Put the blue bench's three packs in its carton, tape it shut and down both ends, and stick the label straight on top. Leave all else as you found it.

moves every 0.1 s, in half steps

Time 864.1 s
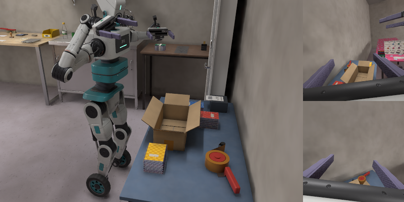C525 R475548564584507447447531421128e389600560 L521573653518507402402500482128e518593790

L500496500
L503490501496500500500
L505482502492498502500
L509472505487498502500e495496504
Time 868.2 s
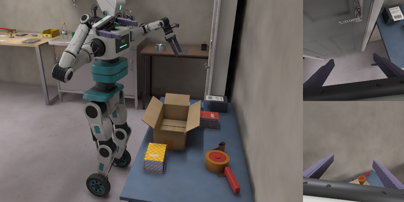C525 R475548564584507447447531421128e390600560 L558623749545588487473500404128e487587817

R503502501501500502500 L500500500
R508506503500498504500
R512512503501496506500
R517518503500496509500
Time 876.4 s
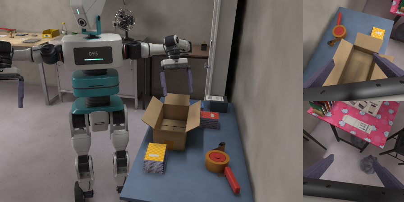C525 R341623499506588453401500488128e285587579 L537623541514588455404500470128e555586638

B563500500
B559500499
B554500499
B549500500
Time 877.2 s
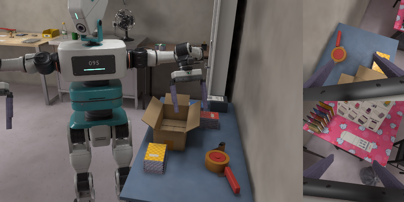C525 R350623457506588453401500488128e294587537 L546623499514588455404500470128e564586596

B513500499
B505500500
B501500505
B500500515
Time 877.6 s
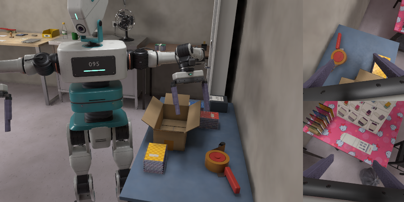C525 R351623453506588453401500487128e295587533 L547623496514588455405500470128e564586593

B500500526
R503500496 L502498499 B500500536
R502498499 B500500545
L501498502 B500500553
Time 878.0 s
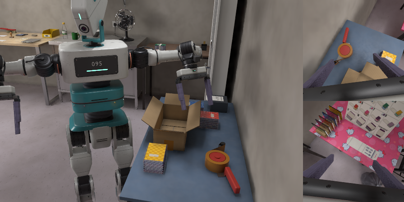C525 R365622446511588454403500477128e301587520 L555622510519588457408500460128e562586608

R502500499500498500500 B500500561
L501502502 B500500567
B500500572
R501500502 B500500575
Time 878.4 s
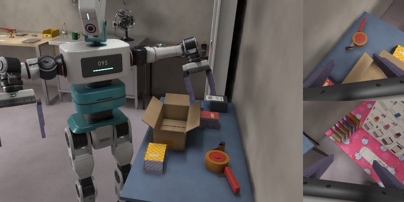C525 R394623437520588458410500457128e316588496 L567622538527588461418500443128e554586635

B500500578
B500500578
B500500578
B500500575
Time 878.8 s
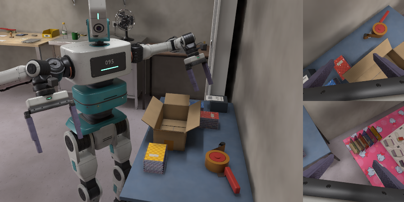C525 R429623433529588464422500437128e340588472 L574623572535588469434500425128e537586664

B500500572
B500500567
B500500561
B500500553
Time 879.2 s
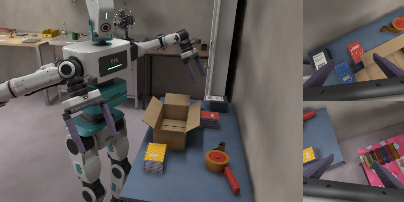C525 R460622437536588470437500422128e364588457 L572623603541588477451500413128e518586685

B500500544
R499500498 B500500535
L501498497 B500500525
R497500499 B500500515
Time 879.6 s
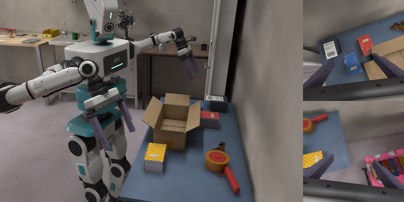C525 R476622442539588475446500416128e379588451 L569622619543588482461500408128e506586695

R497502499 L501502497
hold
hold
R500500500500502500500
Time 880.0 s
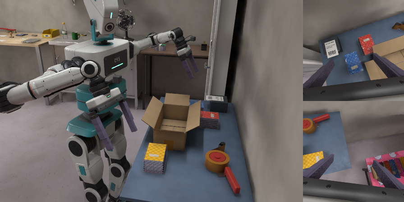C525 R477623442540588475447500415128e379587451 L569623620543588482462500408128e505586695

hold
hold
R506502508500492500492
R513504518500482500500
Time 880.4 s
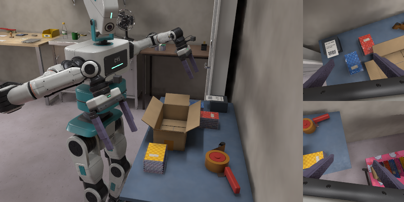C525 R477623443540588475448500414128e379587450 L569623620543588482462500408128e505586695

R518508529499472503500
R521510534499466503500
R524510535501464502500
R524510535501464502500
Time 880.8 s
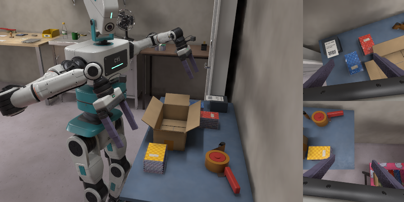C525 R482625450543589485470499405120e382590449 L569623620543588482462500407128e505586695

R522510536498464501500
R522512536498464501500
R522512536501464502500
R522510536501464502500
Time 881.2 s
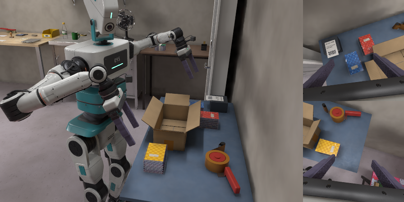C525 R486627458545589497497498400120e387594448 L569623620543588482462500407128e505586695

R522510536500464500500
R522510536498464501500
R520510537499464503500
R522512536501464502500
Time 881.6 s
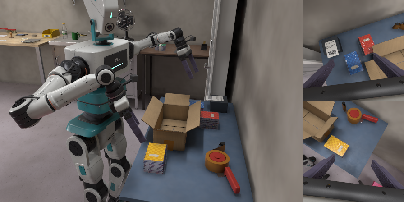C525 R491629466543590509525497403120e395600447 L569623620543588482462500407128e505586695

R521512534501464502500
R519510535499464503500
R517510536498464501500
R519510535498464501500
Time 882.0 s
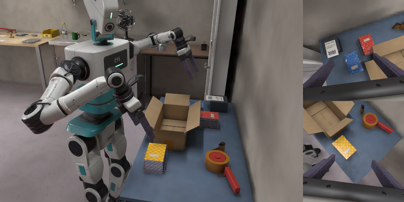C525 R496632473537591520551498414120e404605446 L569623620543588482462500407128e505586695

R519512535499464503500
R519512535501464502500
R519510535501464502500
R518510533498464501500
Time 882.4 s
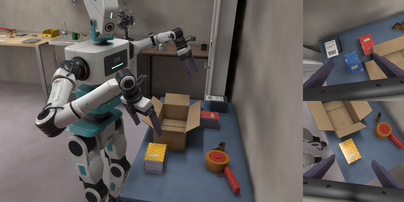C525 R500634481529591529573499432120e415608447 L569623620543588482462500407128e505586695

R518510533498464501500
R518512533499466503500
R518512533499466503500
R516516534500464500500
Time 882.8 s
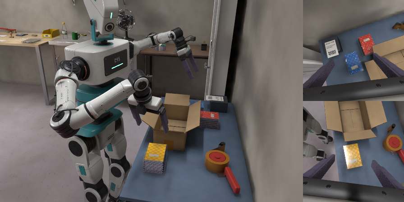C525 R504637489519592535589499454120e427610450 L569623620543588482462500407128e505586695

R518530533500464500500
R517548532499466503500e533508513
R515552526498472501500e521500508
R509544518500480500500e512504506
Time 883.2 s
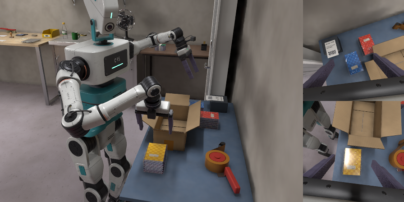C525 R507646495508592538598500478120e434612453 L569623620543588482462500407128e505586695

R504524509500490500500
hold
R500500500
hold
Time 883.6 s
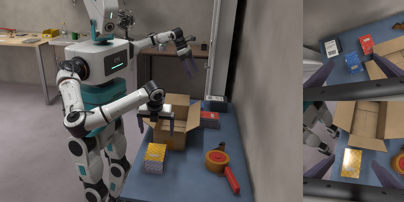C525 R508649497506592539598500483120e435613453 L569623620543588482462500408128e505586695

hold
hold
R499522498
R498544496
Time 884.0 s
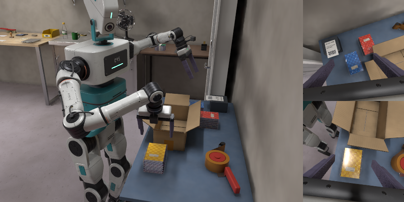C525 R508652496507592539598500482120e435613453 L569623620543588482462500407128e505586695

R497558495
R497564495500498500500
R496566495
R496562497
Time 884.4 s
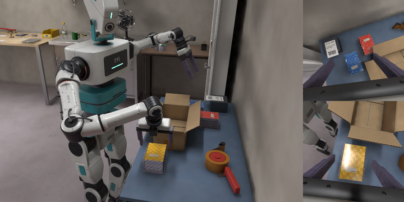C525 R507666495506592539599501483120e431618454 L569623620543588482462500407128e505586695

R499556498
R500554500
R498548501
R500538500
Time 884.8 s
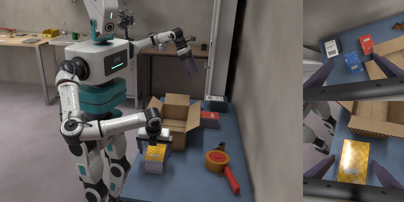C525 R507677495506592539599501483120e429622455 L569623620543588482462500407128e505586695

R502522499
hold
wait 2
R500500500500500500460
R500500500500500500460
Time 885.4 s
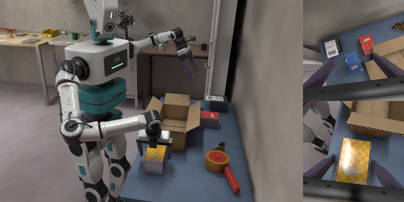C525 R507679495506592539599500483120e429623456 L569623620543588482462500407128e505586695

R500500500500500500460
R500500500500500500460
R498500501500500500460
R498500501500500500490
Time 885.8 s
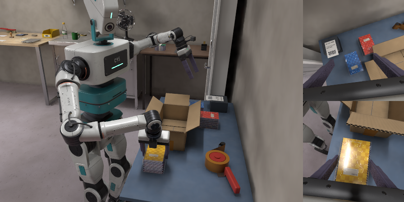C525 R507679495506592539599500483095e429623456 L569623620543588482462500407128e505586695

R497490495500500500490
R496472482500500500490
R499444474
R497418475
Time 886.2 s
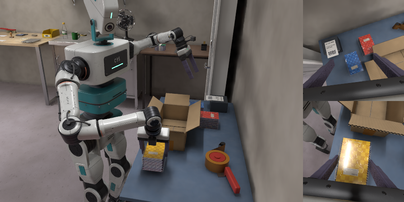C525 R506671491506592539599501483095e429621454 L569623620543588482462500407128e505586695

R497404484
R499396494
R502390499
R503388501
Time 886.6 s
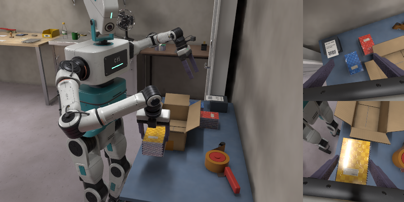C525 R506648490506592539599500483095e431612452 L569623620543588482462500407128e505586695

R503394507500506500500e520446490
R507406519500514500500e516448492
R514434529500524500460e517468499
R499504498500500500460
